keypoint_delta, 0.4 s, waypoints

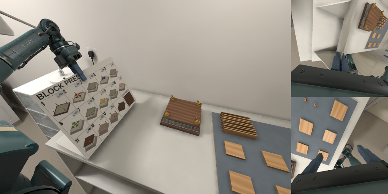R 467 339 79, 1 100 0, 29 0 -96, 110. L -273 258 498, 46 87 -20, 79 -50 -35, 3. Base. Head 29 36. Camera 527, 0 58 81, 100 0 0

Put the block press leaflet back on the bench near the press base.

R500500500 L531498489461503454476498462 B500500500
